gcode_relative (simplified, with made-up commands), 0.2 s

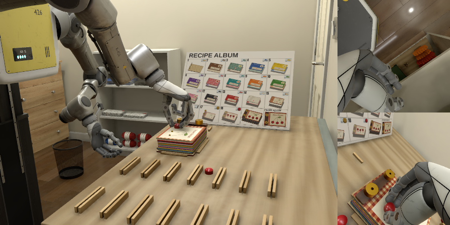R 580 109 918, -1 0 -100, 96 27 -1, 14, tips 16 34 134, 26 64 135, 7 64 135, -11 44 66. L 275 232 752, 94 0 -34, 34 1 94, 14, tips 16 -36 134, 25 -66 136, 6 -66 135, -11 -67 131. Base. Camera 913 -777 1198, -37 90 -25, 93 37 -4

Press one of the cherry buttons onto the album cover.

T1 G91 G1 X-0.4 Y-0.2 Z-2.6 A0.0 B0.0 C0.0 S0.0
T2 G91 G1 X0.0 Y0.0 Z0.0 A0.0 B0.0 C0.0 S14.1
